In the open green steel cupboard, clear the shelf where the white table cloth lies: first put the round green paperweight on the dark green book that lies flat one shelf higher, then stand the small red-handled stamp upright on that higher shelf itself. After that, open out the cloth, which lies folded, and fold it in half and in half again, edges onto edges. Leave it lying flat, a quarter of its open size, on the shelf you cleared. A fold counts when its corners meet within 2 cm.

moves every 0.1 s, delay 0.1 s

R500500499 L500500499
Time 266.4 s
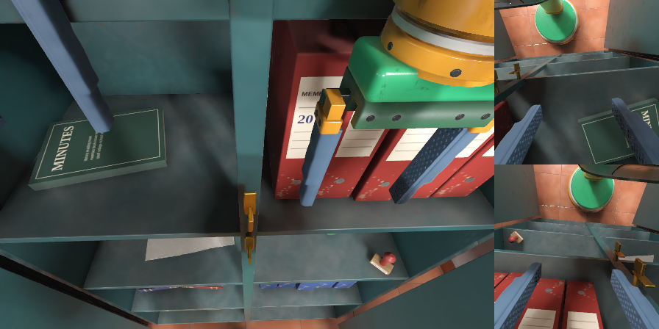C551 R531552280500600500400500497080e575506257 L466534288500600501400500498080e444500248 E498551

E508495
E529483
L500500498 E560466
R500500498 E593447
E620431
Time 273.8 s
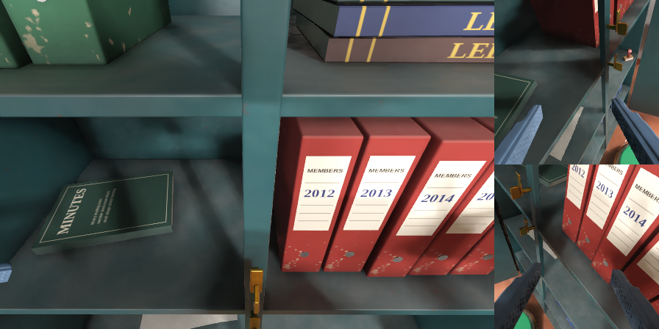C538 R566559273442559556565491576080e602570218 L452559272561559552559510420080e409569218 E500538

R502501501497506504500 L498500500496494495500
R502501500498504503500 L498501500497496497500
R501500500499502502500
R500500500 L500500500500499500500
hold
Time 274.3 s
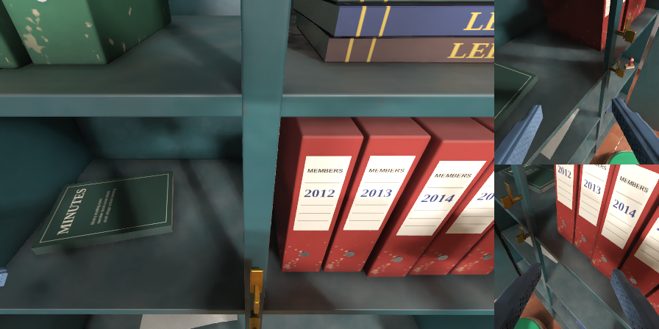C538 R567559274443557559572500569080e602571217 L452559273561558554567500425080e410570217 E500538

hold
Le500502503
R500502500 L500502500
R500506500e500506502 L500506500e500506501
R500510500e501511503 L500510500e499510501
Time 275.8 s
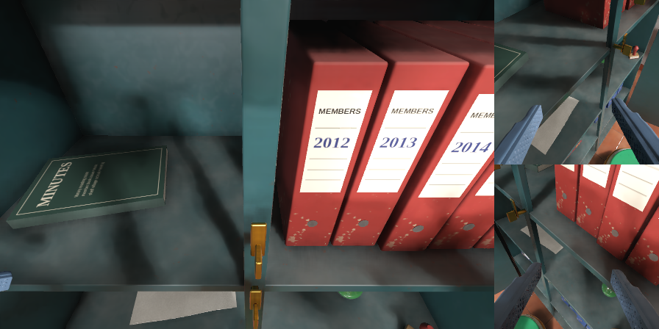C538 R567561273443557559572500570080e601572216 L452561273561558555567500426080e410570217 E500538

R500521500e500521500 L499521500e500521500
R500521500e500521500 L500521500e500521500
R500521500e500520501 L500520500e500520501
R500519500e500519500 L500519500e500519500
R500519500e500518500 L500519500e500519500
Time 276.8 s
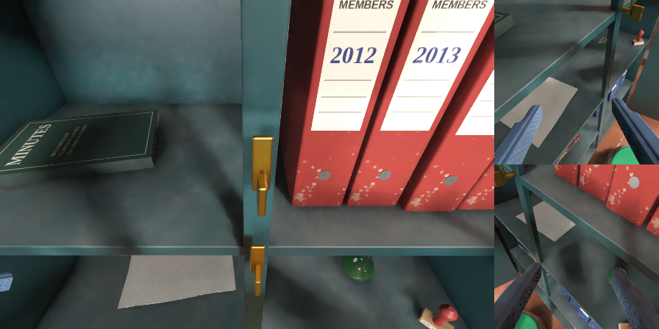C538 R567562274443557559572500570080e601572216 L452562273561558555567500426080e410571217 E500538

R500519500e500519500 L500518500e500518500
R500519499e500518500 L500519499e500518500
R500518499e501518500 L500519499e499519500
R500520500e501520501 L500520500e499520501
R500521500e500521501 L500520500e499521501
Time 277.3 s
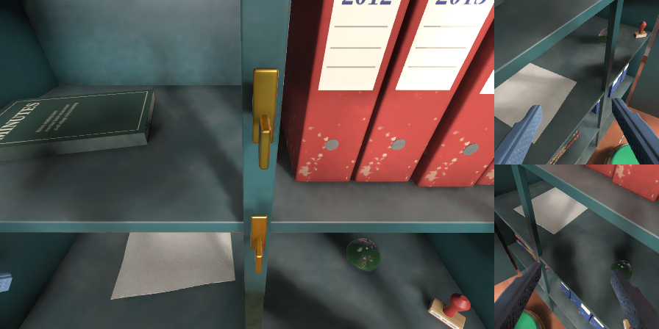C538 R567561273443557559572500570080e601572216 L452561273561558555567500426080e410571217 E500538

R500521500e500520500 L500520500e500521500
R500521500e500521499 L500522500e501521499
R500520500e500520500 L499521500e500521500
R500520500e500520500 L499520500e500520500
R500519500e500519501 L500519500e499518501
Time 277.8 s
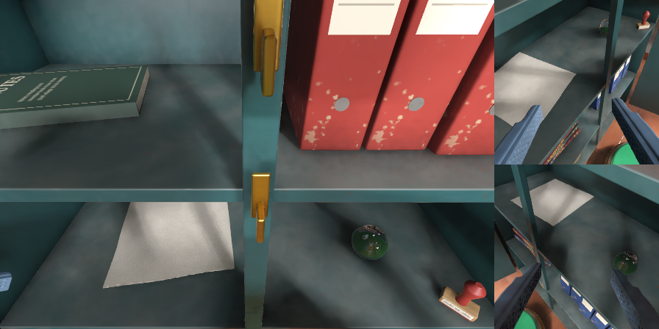C538 R567561274443557559572500570080e601572216 L452561273561558555567500426080e410571217 E500538

R500520500e500520500 L500519500e500519500
R500520500e500519500 L500519500e500519500
R499519500e500519500 L500520500e500519500
R500518500e501518501 L500519500e499519501
R500516500e502517502 L500516500e498517503
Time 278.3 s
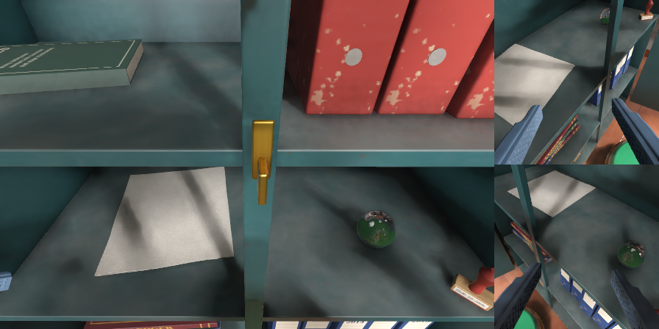C538 R567561274443557559572500570080e601572216 L452561273561558555567500426080e410571217 E500538

R500513500e502514503 L500512500e498514503
R500509500e501509502 L500509500e499509501
R500505500e500505500 L500506500e500505500
hold
hold
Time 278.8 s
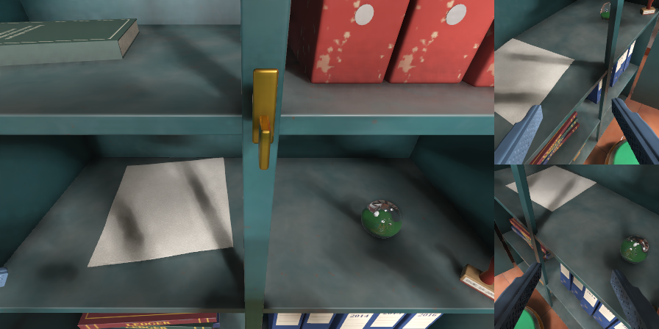C538 R567559274443557559572500570080e602572217 L452560273561558555567500426080e409570218 E500538

R501508508499502499500
R503515517498504499500
R506520526497506498500
R508524532497508498500
R509528538496510497500
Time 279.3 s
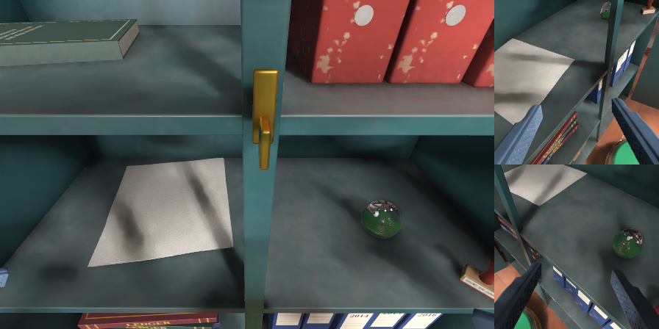C538 R568566283448561560576501565080e601572216 L452560273561558555567500426080e410571218 E500538

R510530543496512497500e505492508 L500500500
R511528546497513497500e506488515
R512524546497513496500
R512512543498513496500
R511501538500512497500
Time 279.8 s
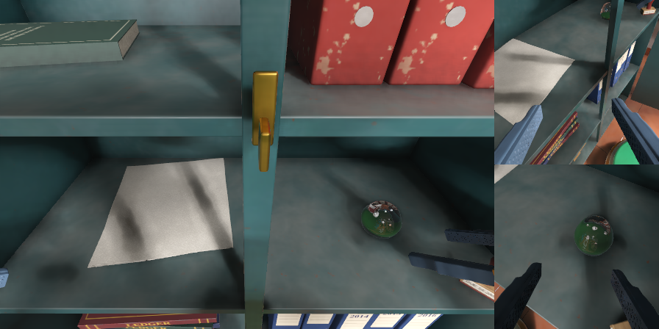C538 R573580307463568563588503548080e605565223 L452560273561558555567500426080e410571217 E500538

R506499531501509497500
R501504525502506498500
R498508518
R498510511
R499507505
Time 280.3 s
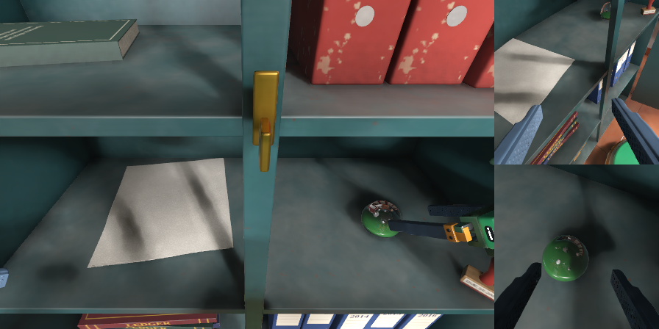C538 R574583321472569567593501538080e606556233 L452560273561558555567500426080e410571217 E500538

hold
hold
hold
hold
R493504504500499499500
R487509508500498499500
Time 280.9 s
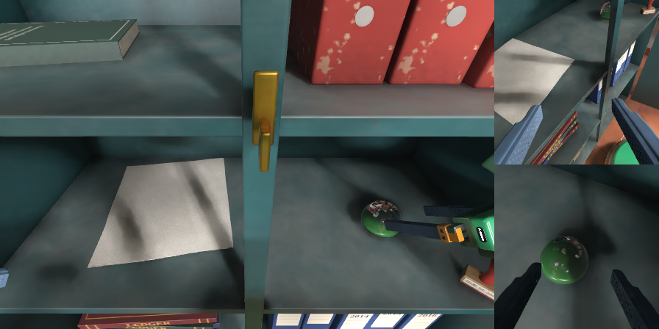C538 R574584322472568568593500538080e606556234 L452560273561558555567500426080e410571217 E500538

R485514512501498500500
R485516515501498500500
R488517514
R491516513
R494512510
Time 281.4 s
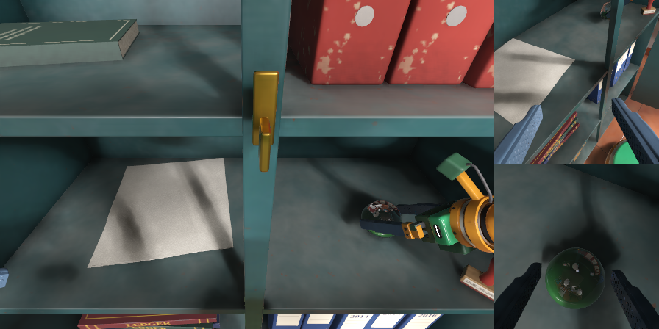C538 R567591328471569567592500540080e605552242 L452560273561558555567500426080e410571217 E500538

R496508507
R498505503
hold
hold
hold
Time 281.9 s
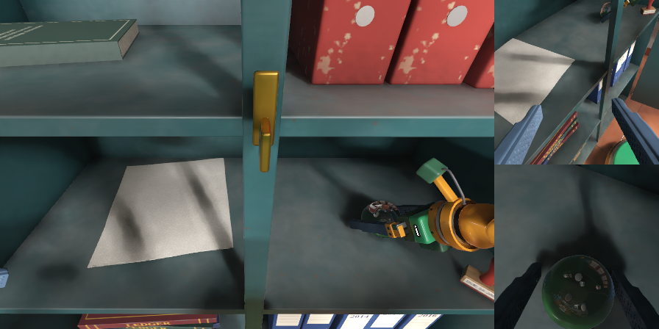C538 R564596332471568567592500540080e604551246 L452560273561558555567500426080e410571217 E500538

hold
hold
R501499499
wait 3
R500500499500500500460
R500500499500500500460
R500500499501500500460
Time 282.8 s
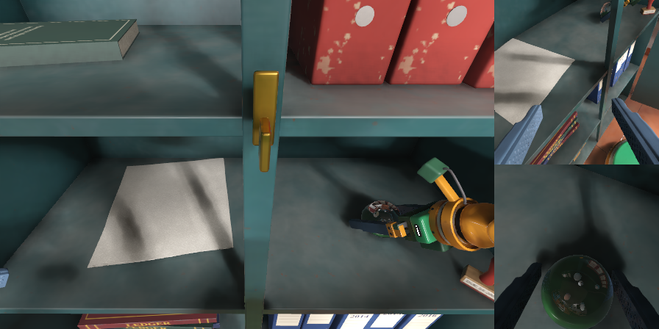C538 R565596332471568567592500540076e604551245 L452560273561558555567500426080e410571217 E500538

R500499499501500500490
R500500499500500500490
R500500500500500500490
hold
hold
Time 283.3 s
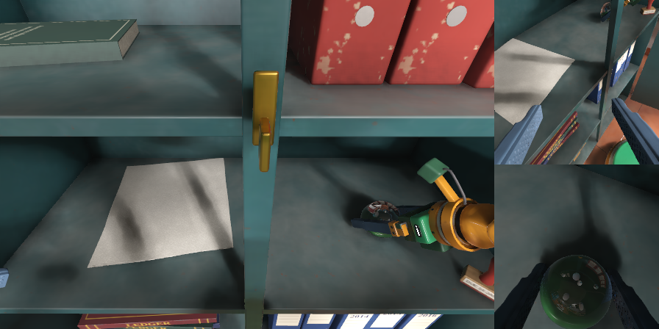C538 R565596332471568567592500540069e604551246 L452560273561558555567500426080e410571217 E500538

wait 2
R495491499500497500500 L504503506499501500500
R488483499500494500500 L509506514497503501500
R475481498501490501500 L512510519497504502500
R464482496501487501500 L514515522498505502500
R456487494500485500500 L517520524498505501500
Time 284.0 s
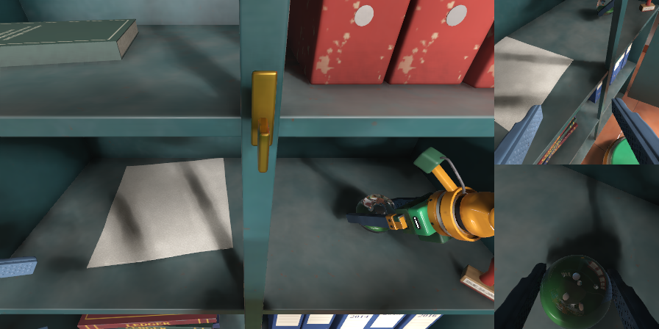C538 R559591331465568564588500548069e603550247 L455563278562561550564498423080e408567219 E500538

R450492493500484501500e490488520 L519523526498504500500
R448495493501484501500e488488521 L521524527499504500500
R449497491501485501500e486490522 L523523526500503501500
R450499490501486501500 L525519525501502502500
R452501490500487501500 L526514524501502502500
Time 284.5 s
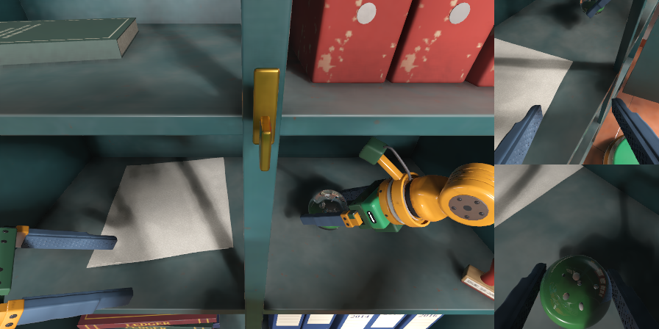C538 R534587328449569552571499570069e598543257 L467575293565564541556496417080e406559228 E500538

R456502491500489501500 L525509522501501502500
R462504492501491501500 L522505520501501502500
R469506493501492501500 L519502517501501503500
R475507494500494501500 L516500514
R482507495500496501500 L513499510501500501500
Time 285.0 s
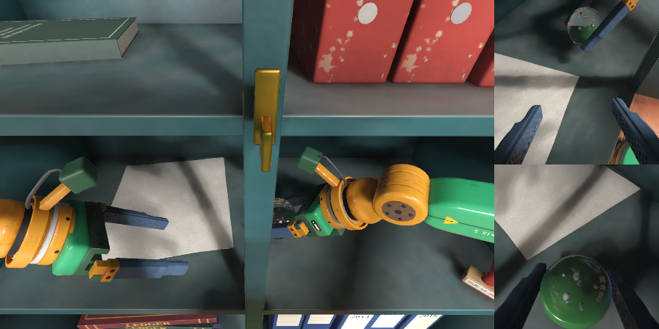C538 R512590323440568542557499582069e589541268 L480580305563567538553498415080e408548245 E500538

R489506496500497501500 L509499507501500501500
R495503497 L505498503
L502499500
hold
hold
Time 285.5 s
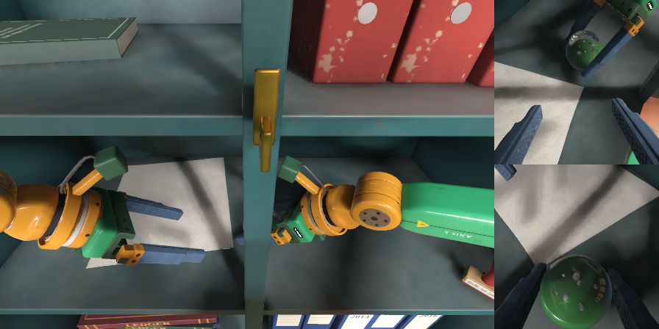C538 R506593322438568539553500585069e586542271 L484579309563568538553499415080e410545250 E500538

hold
hold
hold
L500499498
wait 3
R500500498
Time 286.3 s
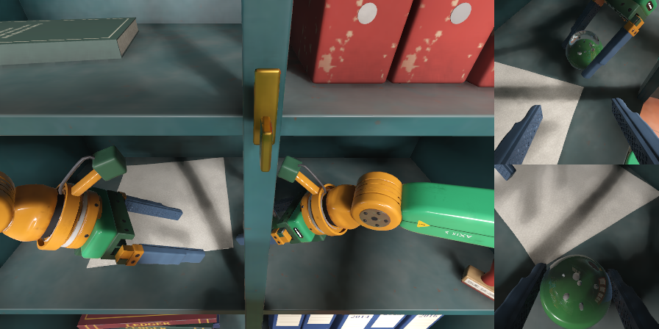C538 R506593322438568539553500585069e586542272 L484579309563568538553499415080e410545250 E500538

R500503498
R501504499e498498501
R501504499e498498501
R501504498
R500505498
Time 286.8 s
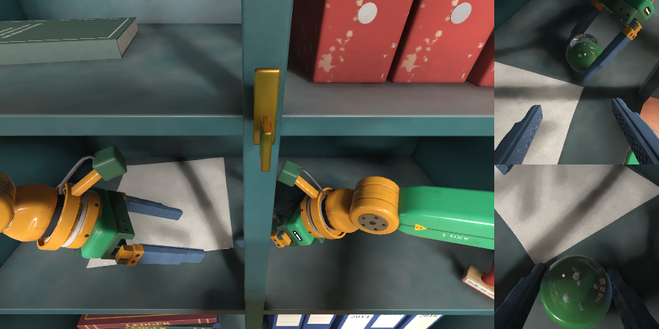C538 R506595322438568539553500585069e585542272 L484579309563568538553499415080e410545250 E500538

R500505498
R501499498
hold
R500499500
hold
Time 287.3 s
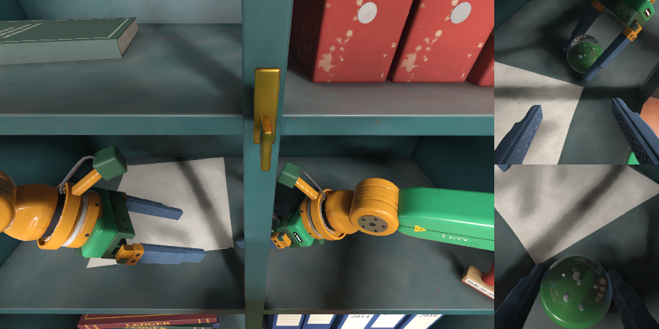C538 R506595322438568539553500585069e585542272 L484579309563568538553499415080e410545250 E500538

hold
hold
R500500498500500500511
hold
hold
R500500499
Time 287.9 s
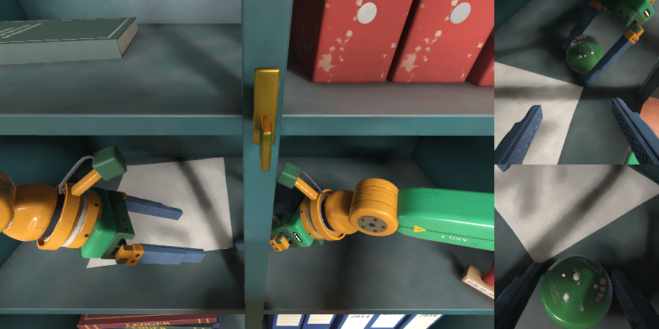C538 R506595322438568539553500585080e585542272 L484579309563568538553499415080e410545250 E500538

hold
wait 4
R500500498
hold
hold
R506492495
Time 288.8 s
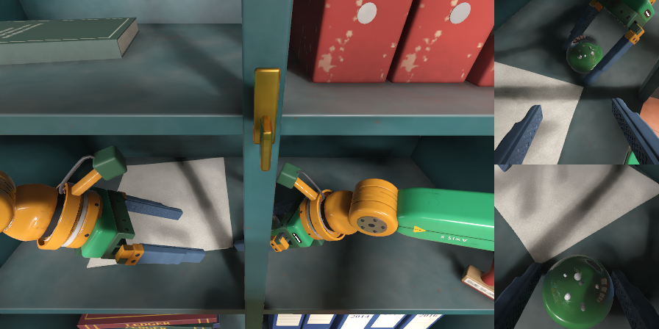C538 R506596322438568539553500585080e585542272 L484579309563568538553499415080e410545250 E500538

R513484491
R521479488500502500500
R528477485499504499500
R537480482498507499500
R545485480497511499500 L501500499
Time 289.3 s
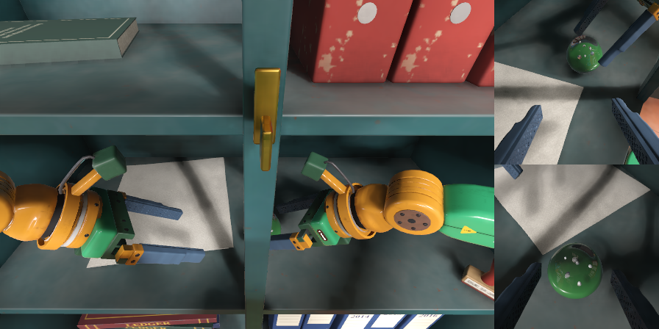C538 R515587317439569540556500583080e593540264 L484579309563568538553499415080e410545250 E500538

R549489478495514499500 L505501501
R550491478494516499500 L511501503
R548494479492516500500 L515502505
R545496479491516501500 L517503507501501501500
R539498480490517502500 L518503508
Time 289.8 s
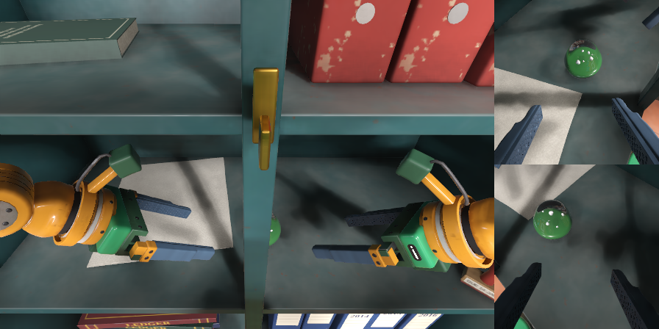C538 R538581308450572549573505568080e605548242 L488579310563568538553499415080e412543254 E500538

R532499481489517503500 L519502507
R529499481490516502500 L518502507
R530499480491517500500 L518503506501501500500
R532499480491517498500 L518503506
R533500479492517496500e498510495 L517502506
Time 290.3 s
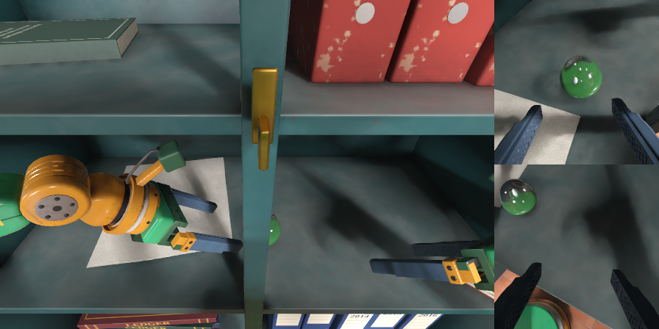C538 R559580297463578550591519538080e606557230 L499581315563568537551500414080e419540264 E500538

R534500480493518495500 L514502506500500500500
R535499482495518495500 L511502504
R535499486497518495500
R534499491498519495500
R530498496501518494500 L499499500501500500500
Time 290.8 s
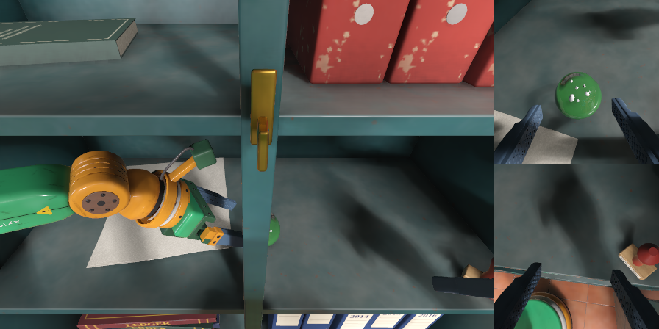C538 R578579289485585551599515505080e605564225 L506583317563569536550500414080e424538269 E500538

R527498501503517494500
R524498505504515493500
R519498507505513492500 L499500499
R514497508506511493500
R510497507505509494500
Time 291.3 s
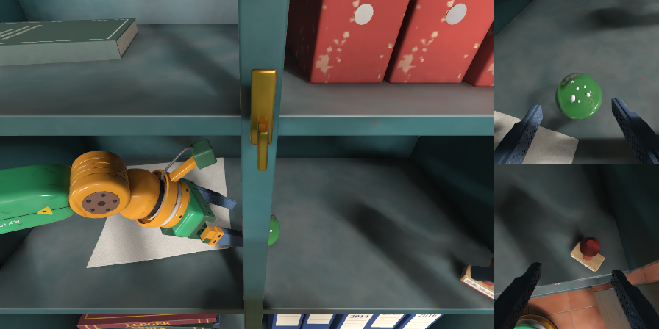C538 R592579290509582557597505476080e605564223 L506583317563569537550500413080e424538269 E500538

R507498506504506495500
R505499505503504495500
R502499502
R500499500501501499500
hold
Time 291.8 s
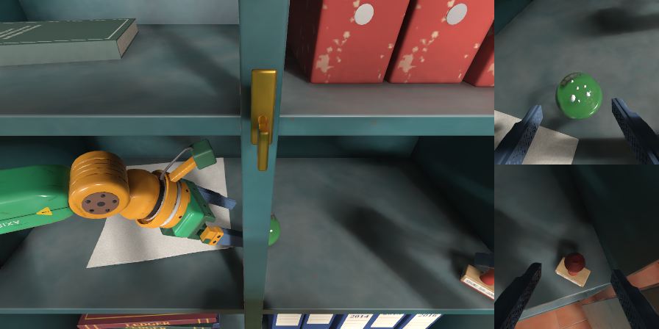C538 R595578294522577560594499466080e605563224 L506583317563569537550500414080e424538269 E500538

hold
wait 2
L498500499
hold
R498499499
hold
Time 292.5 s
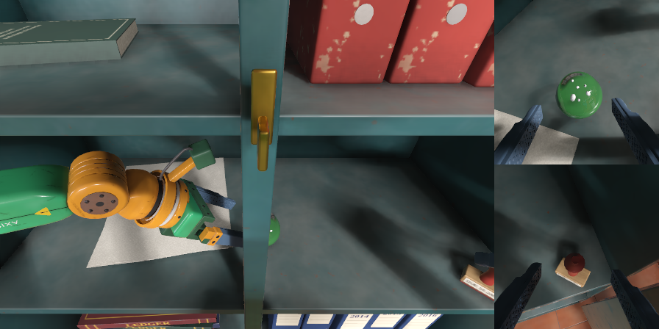C538 R596578294522576561594499466080e605563224 L506583317563569537550500414080e424538269 E500538

hold
R502508505500500500476 L506505502
R504515511 L513511505
R505519514 L517517508e517502514
R505518514500500500500 L519519509e518502514
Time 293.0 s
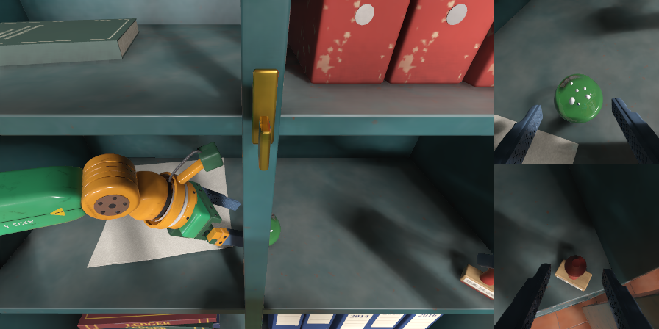C538 R596581297522577560594500466056e605563224 L509585319563569537550500413080e427539272 E500538

R504515511 L517518508501500499500e517505513
R502511508 L514515507e515506511
R500505504 L511512505e513506509
L508509504e511505507
L503505502e505502503
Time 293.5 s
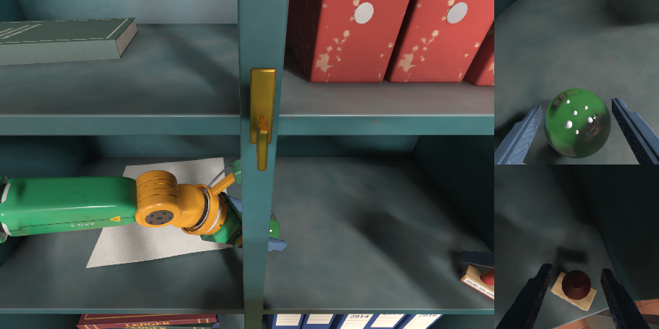C538 R598588302522577560594500466056e605563224 L518594323564568536550500413080e436541278 E500538

hold
hold
R499500499500500500460 L499500499500500500460
R500500499500500500460 L500500499500500500460
R500499499500500500460 L500500499500500500460
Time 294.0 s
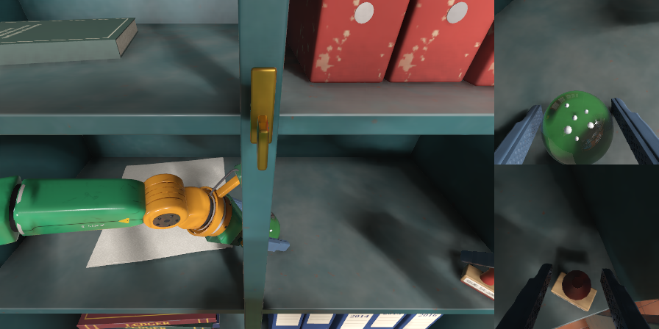C538 R598588303522577560594500466056e605563224 L519595324564568537550500413079e437541279 E500538

R499499499500500500467 L500500499500500500490
L499499499500500500490
L499500499500500500490
hold
hold
R498491496 L495492497
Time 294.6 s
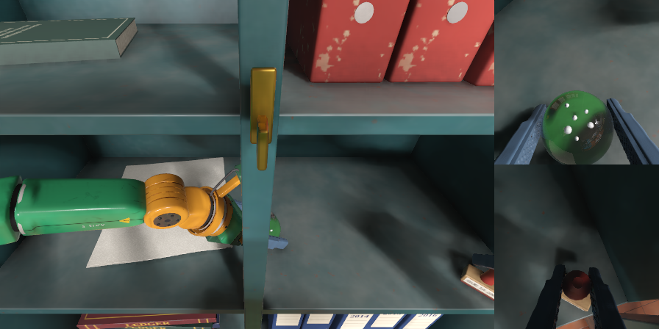C538 R598588302522577560594500466026e605563224 L519596324564568537550500413069e437541279 E500538

R497484493500498501500 L490484494
R496484490499494503500 L482479490500501499500
R495487487499491505500 L473479488499502499500
R492488485500488506500 L465483486498502500500
R488487483501486505500 L459488483498503500500
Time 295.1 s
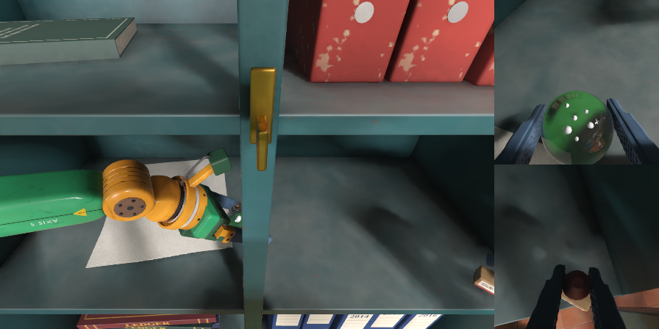C538 R596581298511578561597505476026e604564222 L509587320564568535549499413069e429539273 E500538

R482483482504485503500 L457490479498503499500
R476479482506484502500 L457491475498503499500
R473475483506484501500 L461491471499503499500
R472472484506484499500 L466490466499503500500
R472471486505485498500 L470488463499502500500
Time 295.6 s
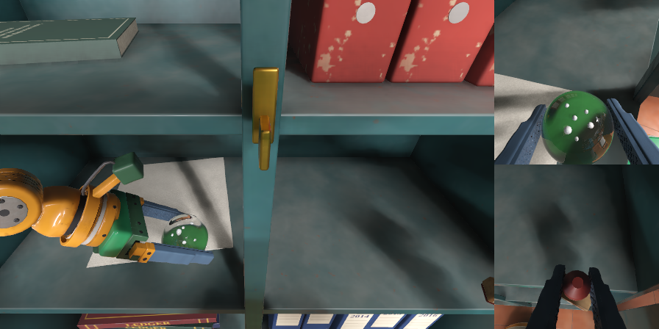C538 R586570288490572568600509505026e603568219 L487582307567568531545497411069e412546255 E500538

R473473487505486498500 L473485461500502499500
R475475488505487499500 L476481461500502499500
R478478490504488499500 L478477462500502499500
R482481492503490499500 L480475466501501499500
R485484493503492499500 L482474470501500499500
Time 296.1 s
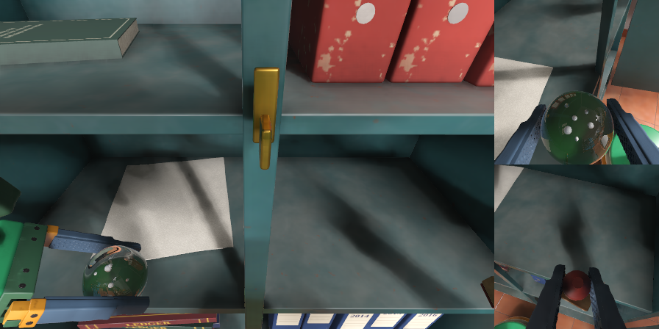C538 R573557282477568570596503529026e605562224 L472572287568566532544498410069e406555232 E500538

R489488494503494499500 L484475474501500499500
R492491495502495499500 L486476478
R495495497 L488479483500500499500e500504499
R499499499501499500500 L490483487501500499500e500504502
R500500500 L493486490
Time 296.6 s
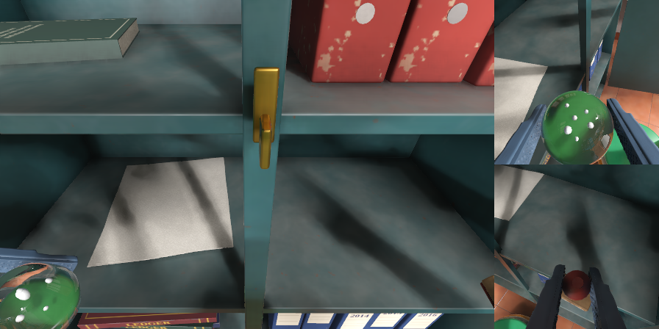C538 R568552279473566570593500537026e606558227 L463560275568564534545499411069e406559225 E500538

L495489492500500500500
L497494495
hold
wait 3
R501500499 L501498499
L502498500
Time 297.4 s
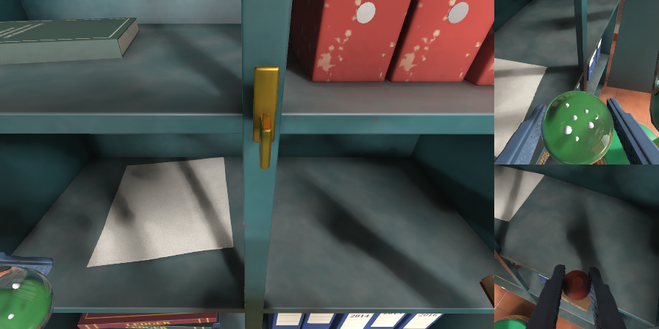C538 R568552279472566570593500537026e606558227 L461556273569564534545499411069e406559226 E500538

hold
hold
hold
R501499499 L500498498
R501495499e500495500 L500494499e500495499
R500489500e500489500 L500489499e500490499
